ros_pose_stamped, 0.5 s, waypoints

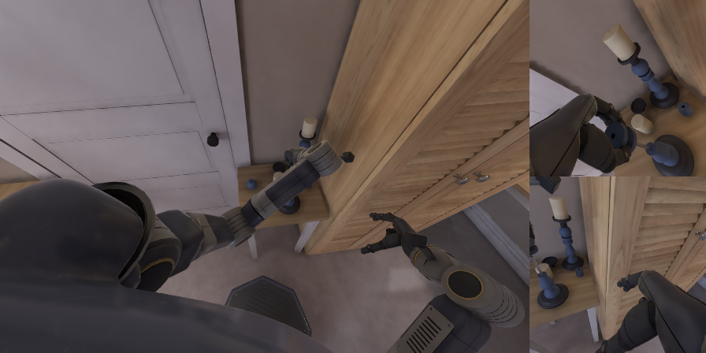R 382 -189 983, 9 49 -87, 98 -18 0, 96, tips 15 -12 123, 23 106 124, 6 106 125, -10 40 66, -22 39 60. L 526 80 981, 1 11 -99, -85 -53 -7, 28, tips 15 -23 124, 24 -64 125, 6 -67 125, -10 -42 56, -22 -42 51. Base. Camera 101 28 1496, 55 23 -80, 39 -92 0
right_pose: {position: {x: 0.3818, y: -0.1886, z: 0.9834}, orientation: {x: -0.741, y: -0.620, z: -0.197, w: 0.166}}
right_gripper: {position: 0.0960}
right_thumb: {thumb_x: 0.0151, thumb_y: -0.0123, thumb_z: 0.1230}
right_index: {index_x: 0.0233, index_y: 0.1055, index_z: 0.1243}
right_middle: {middle_x: 0.0059, middle_y: 0.1061, middle_z: 0.1253}
right_ring: {ring_x: -0.0102, ring_y: 0.0402, ring_z: 0.0664}
right_little: {little_x: -0.0217, little_y: 0.0390, little_z: 0.0601}
left_pose: {position: {x: 0.5258, y: 0.0797, z: 0.9814}, orientation: {x: -0.874, y: 0.484, z: 0.020, w: 0.050}}
left_gripper: {position: 0.0276}
left_thumb: {thumb_x: 0.0154, thumb_y: -0.0230, thumb_z: 0.1239}
left_index: {index_x: 0.0236, index_y: -0.0644, index_z: 0.1251}
left_middle: {middle_x: 0.0057, middle_y: -0.0667, middle_z: 0.1249}
left_ring: {ring_x: -0.0103, ring_y: -0.0425, ring_z: 0.0558}
left_little: {little_x: -0.0217, little_y: -0.0418, little_z: 0.0512}
base: {forward: 0.0000, left: 0.0000, turn_left: 0.000}

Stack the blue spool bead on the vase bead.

right_pose: {position: {x: 0.3816, y: -0.1883, z: 0.9835}, orientation: {x: -0.741, y: -0.620, z: -0.197, w: 0.166}}
right_thumb: {thumb_x: 0.0149, thumb_y: -0.0119, thumb_z: 0.1231}
right_index: {index_x: 0.0231, index_y: 0.1056, index_z: 0.1243}
right_ring: {ring_x: -0.0102, ring_y: 0.0404, ring_z: 0.0667}
right_little: {little_x: -0.0214, little_y: 0.0391, little_z: 0.0600}
left_pose: {position: {x: 0.5264, y: 0.0816, z: 0.9484}, orientation: {x: -0.873, y: 0.484, z: 0.021, w: 0.052}}
left_gripper: {position: 0.0128}
left_thumb: {thumb_x: 0.0165, thumb_y: -0.0385, thumb_z: 0.1202}
left_index: {index_x: 0.0225, index_y: -0.0567, index_z: 0.1231}
left_middle: {middle_x: 0.0056, middle_y: -0.0570, middle_z: 0.1211}
left_ring: {ring_x: -0.0104, ring_y: -0.0429, ring_z: 0.0553}
left_little: {little_x: -0.0212, little_y: -0.0418, little_z: 0.0513}
base: {forward: 0.0000, left: -0.0002, turn_left: 0.000}
